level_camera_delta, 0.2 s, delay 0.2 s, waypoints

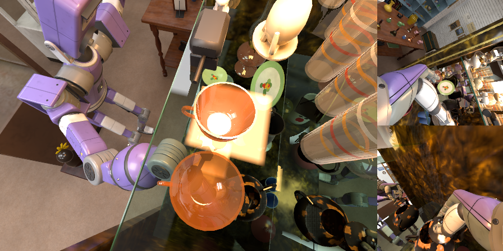R 115 490 -25, 76 65 7, 9 0 -100, 8, tips 15 29 125, 15 60 126, 6 45 64, -10 42 57. L -145 335 620, 51 0 -86, -79 -41 -46, 96, tips 15 12 123, 21 -106 124, 4 -106 125, -13 -107 122. Camera 1726, -1 93 36, 100 2 0

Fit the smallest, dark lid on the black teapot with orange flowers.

R525505503500499500492t501509498i501492498m500500500r500500500 L500500500
